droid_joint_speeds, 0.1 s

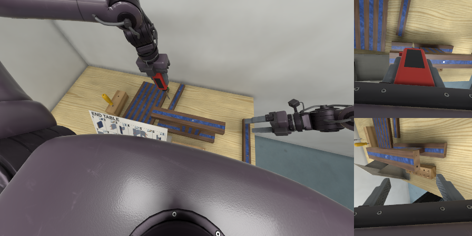R joints 96 87 -112 113 -54 35 -60, 384 -257 304, -1 71 -71, 0 -71 -71, 86. L joints 129 48 -125 116 -64 21 -22, 457 175 389, 6 -18 -98, 2 -98 18, 42. Torso joints 822. Base. Camera 116 14 791, 42 11 -90, 25 -97 0

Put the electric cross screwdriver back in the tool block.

[-0.01, -0.02, -0.01, -0.03, 0.02, 0.01, -0.01, 0.22, -0.24, 0.63, -0.03, -0.44, -0.14, -0.06, -1.01, 0.71, 0.005, 0.000, 0.000, 0.00]
